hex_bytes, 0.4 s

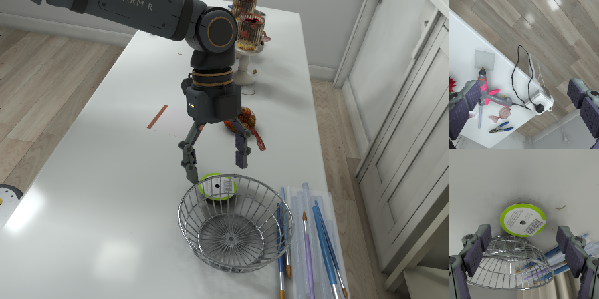R 47 441 465, 17 94 -30, 87 0 49, 84. L -290 188 1179, 0 100 0, -63 0 77, 106. Camera 488, 9 65 76, 99 -13 0

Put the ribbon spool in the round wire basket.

7FD7FC8FA800800800346800801800800800800000
